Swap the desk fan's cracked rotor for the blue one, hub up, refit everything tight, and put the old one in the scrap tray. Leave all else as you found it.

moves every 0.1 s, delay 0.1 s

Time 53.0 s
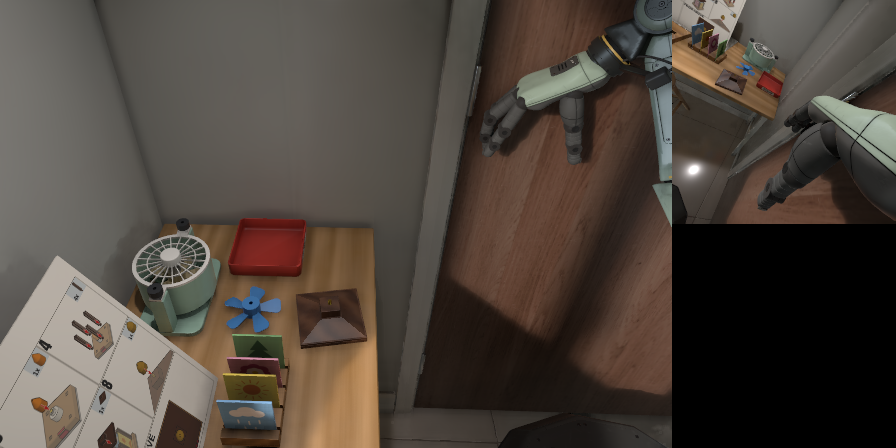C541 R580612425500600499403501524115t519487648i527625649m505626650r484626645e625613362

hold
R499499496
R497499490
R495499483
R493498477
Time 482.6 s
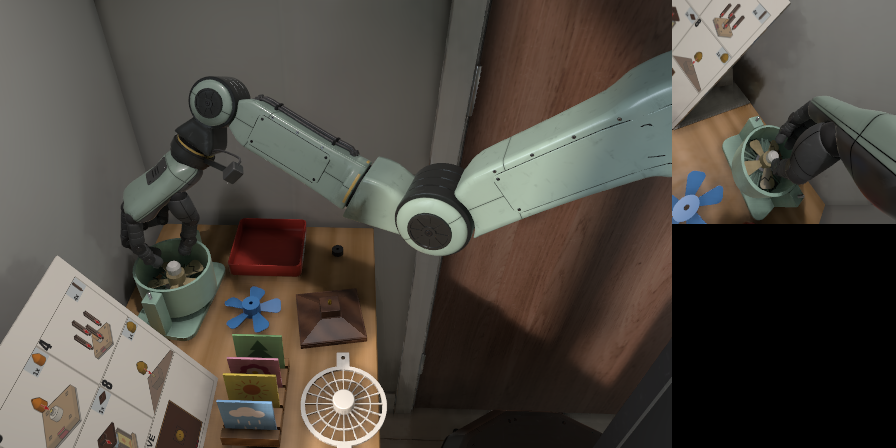C541 R430640394501600498407500464026t519534648i531579650m508579649r487549580e532604377

R499512500
R498511500
R499509500
R500507500
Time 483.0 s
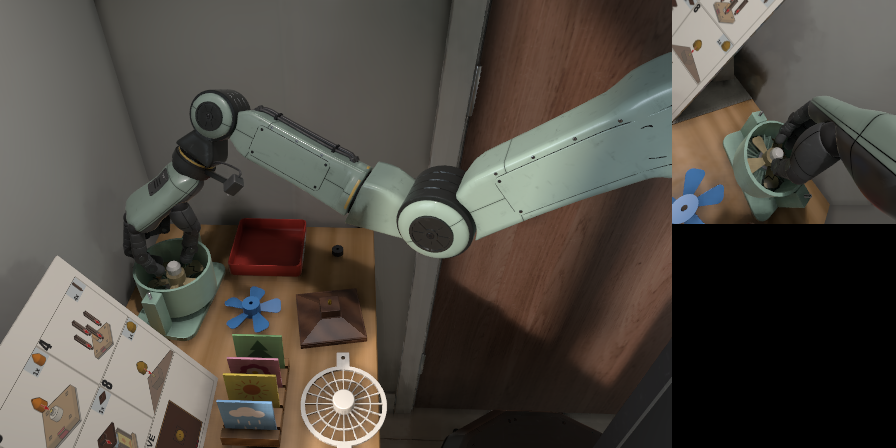C541 R430645394501600499407501464026t519534648i531579650m508579649r487549580e532605376

R501504500
hold
R500500500
hold
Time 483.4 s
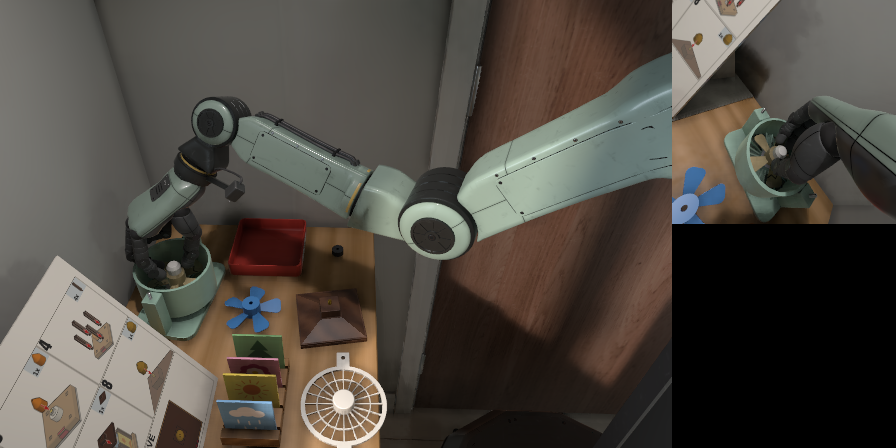C541 R430647394501600499407501464026t519534648i531579650m508579649r487549580e533605376

Rt500501500i500498500m500499500
Rt500504500i500495500m500496500
Ri500495500
Ri500495500m500496500
Rt500500501i500495500m500496500
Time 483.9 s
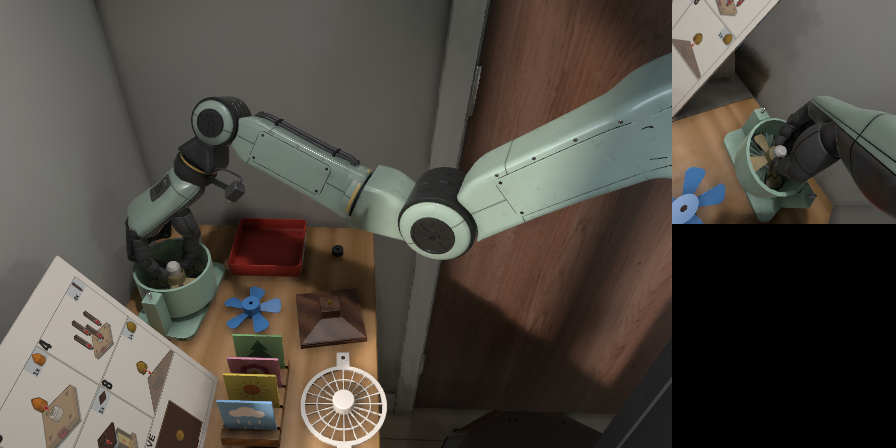C541 R430647394501600499407501464019t519537648i531574650m508575650r487549580e533605376

Rt500498500i500500499m500496500
Rm500496500
Ri500501500m500495500
Rt501503500i500499500m500500499
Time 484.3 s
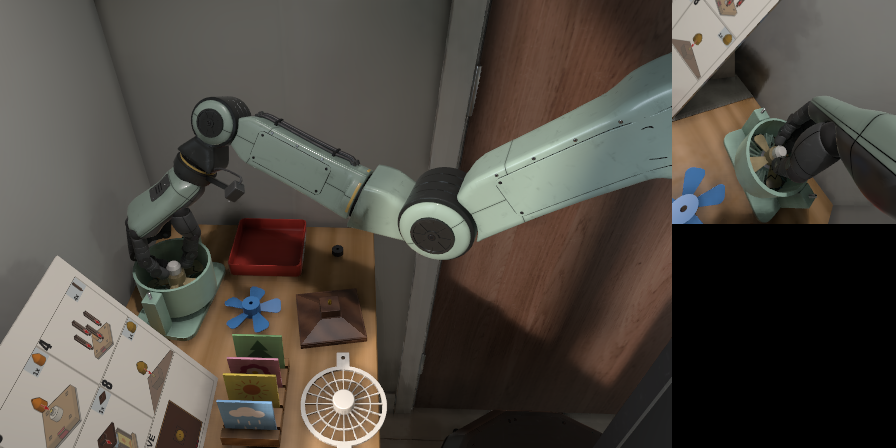C541 R430647394501600499407500464018t519535649i531574649m508571650r487549580e533605376

R500500500500499500500t501505499i500498500m500500499r500500498
Rr500500496
Rm500499500
Rr500500497
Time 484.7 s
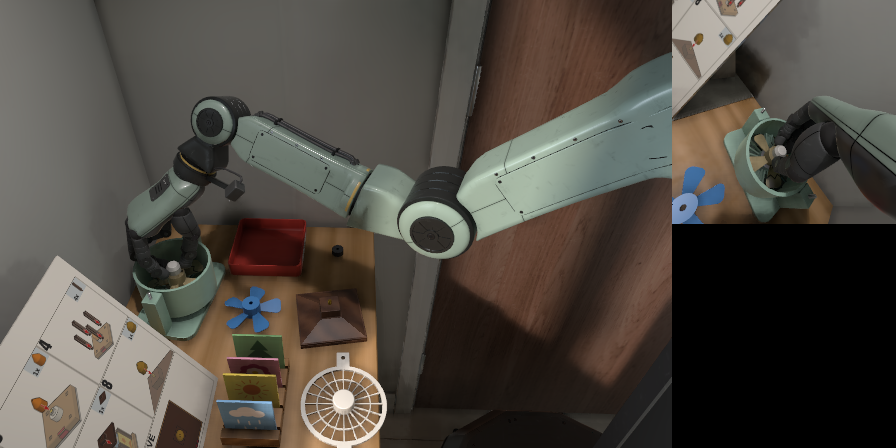C541 R430647394501600499407500463016t519537648i531574650m508571649r487549577e532605376

Rr500501497
Ri499497500
hold
hold
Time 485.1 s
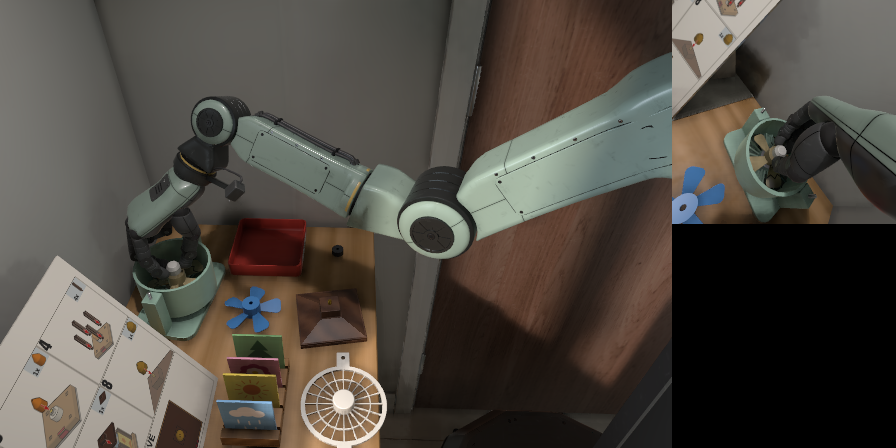C541 R430647394501600499407500463016t520537648i531573650m508571649r487550573e532605376

hold
hold
R501499500
hold
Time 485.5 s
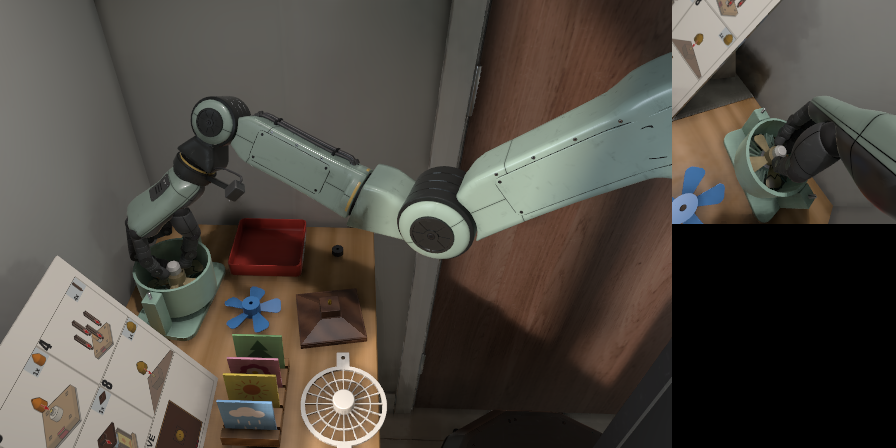C541 R430647394501600499407500463016t519537648i531573651m508571649r487550573e532605376

R500498501
R500497501
R500497501
R500498500
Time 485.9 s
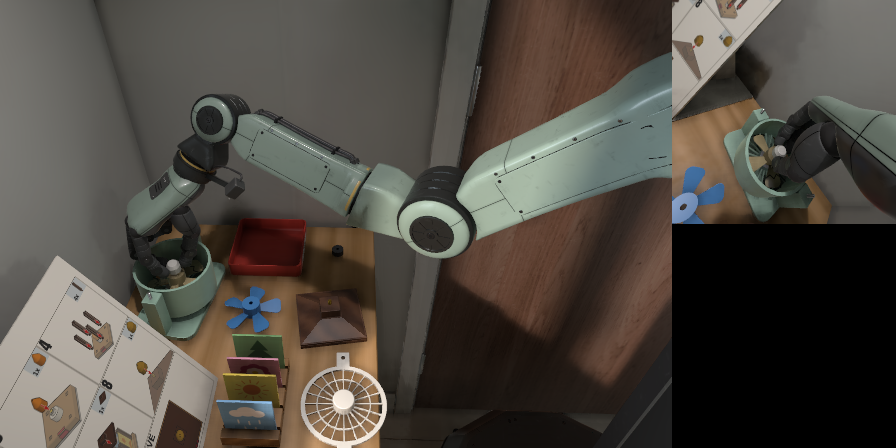C541 R430646394501600499407500463016t520537648i531573651m508571650r487550573e532605376

hold
hold
R500501500
R500503500
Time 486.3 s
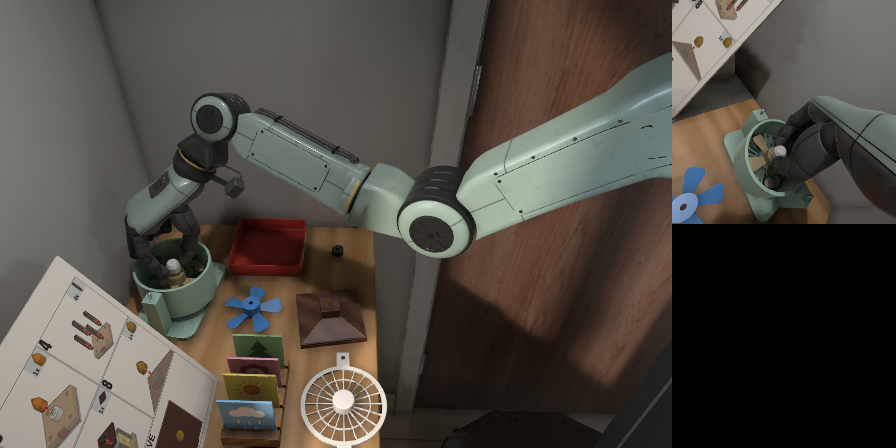C541 R430646394501600499407500463016t520537648i531573651m508571650r487550573e532605376

R501504500t499502500i500497499
R501503500
hold
hold
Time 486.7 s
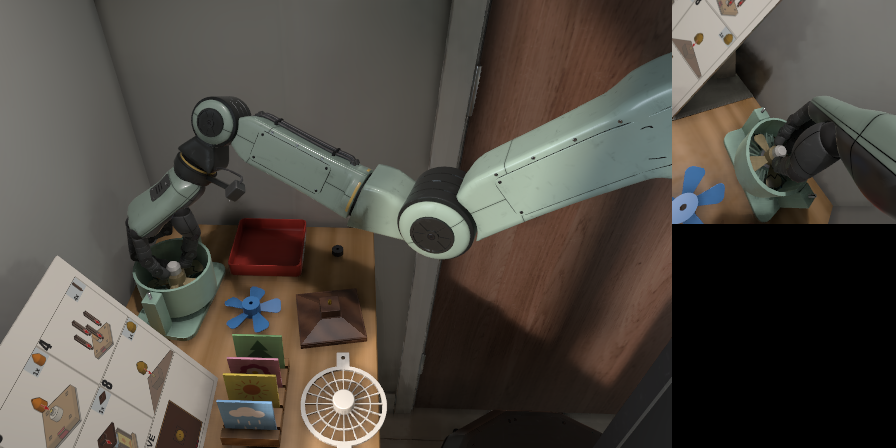C541 R430647394501600499407500463016t519537648i531573650m508571650r487550573e532605376

Ri499498499
Rt500501500i500499500m500499500
Rt500499500i500501500m500501500
hold
Rt500498500i500501500m500501500
Ri500501500m500501500
Rt500497500i500502500m500503500
Rt500499500i500502500
Rr500500501
Rt501501500i500501500m500502500r500499503
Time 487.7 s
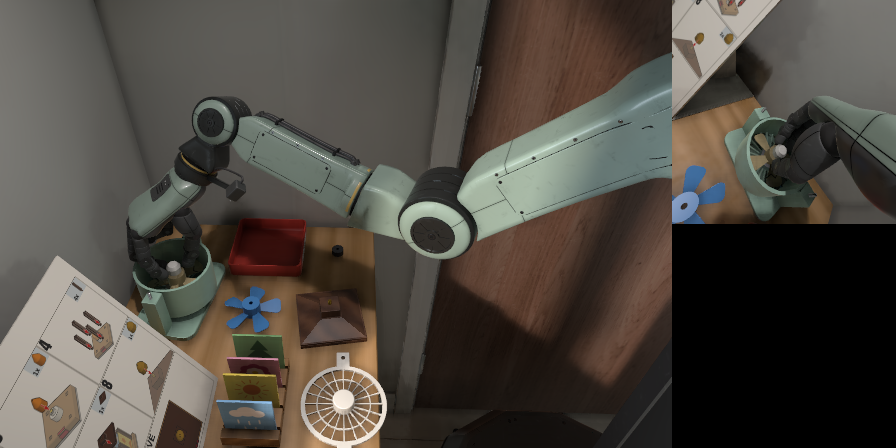C541 R430647394501600499407501463023t518534649i531577651m508575650r487550573e533605376

Rm500502500r500499505
hold
Rr500500503
Ri499500499
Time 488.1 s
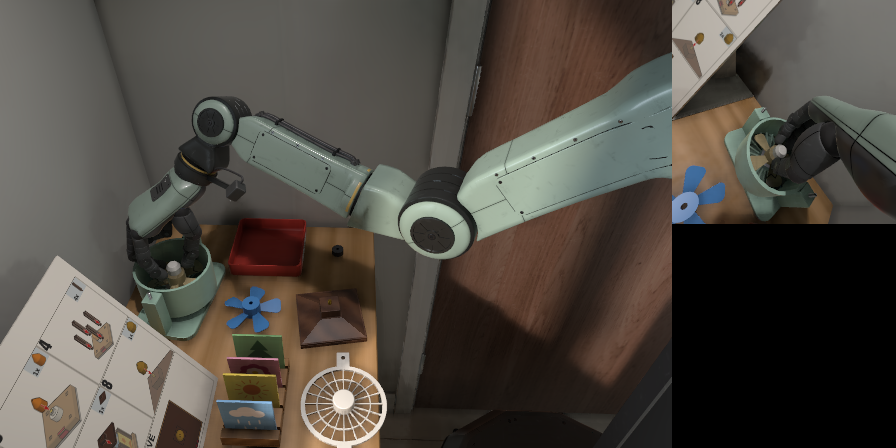C541 R430647394501600499407500463023t519535649i531577651m508577650r487549579e533605376

hold
Rr500500501
R500501500
R500502500
R500502500
R501502500
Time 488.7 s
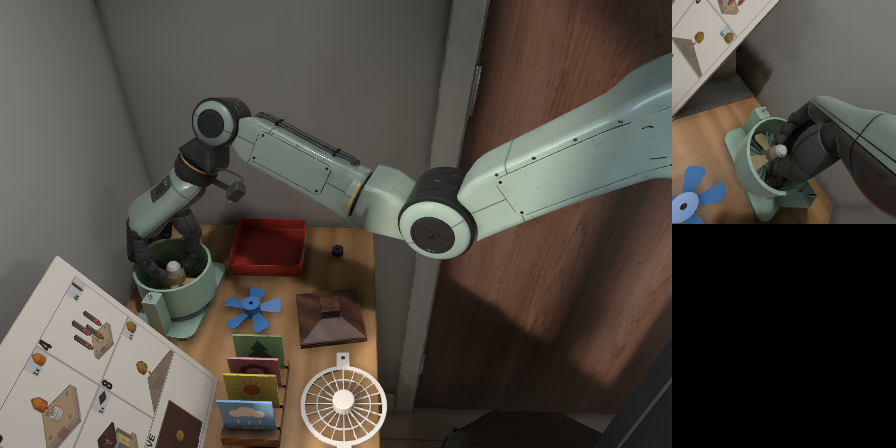C541 R430647394501600499407500463023t519535649i530577650m508577650r487549580e533605376

hold
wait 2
Rt500503500i500498500m500496500
Rt500505500i500496500m500495500
Rm500495500
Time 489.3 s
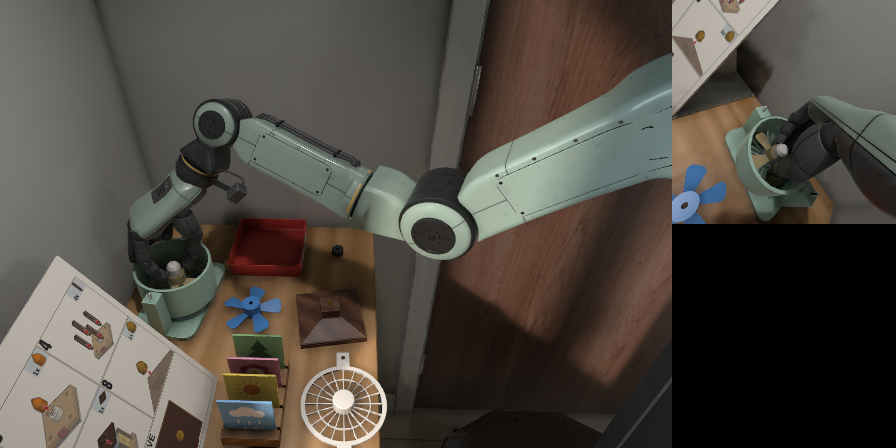C541 R430648394501600499407500463022t519535649i530577650m508576650r487549580e533606376

Rt500504500i500501500m500495500
Rt500501500i500499500m500499500
Rt501504498i500497499m500497498r500500498
Rt500503499i500497500m500498498r500500496
